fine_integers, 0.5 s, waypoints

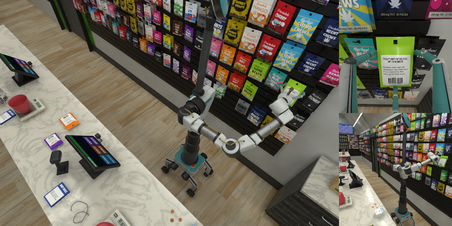R 480 342 480, 1 95 -32, 86 -17 -47, 139, tips 0 -68 202, 59 34 203, -80 46 201. Base. Camera 539 -928 1470, -42 46 -78, 73 68 1
48013,34200,47979,-17045,-9671,-7150,13946,0,-6773,20221,5914,3389,20271,-8016,4615,20126,0,0,0

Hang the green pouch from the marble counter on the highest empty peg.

47798,36335,47145,-16952,-9681,-7192,12477,0,-6428,20300,5599,3181,20301,-7627,4404,20265,7,-19,5
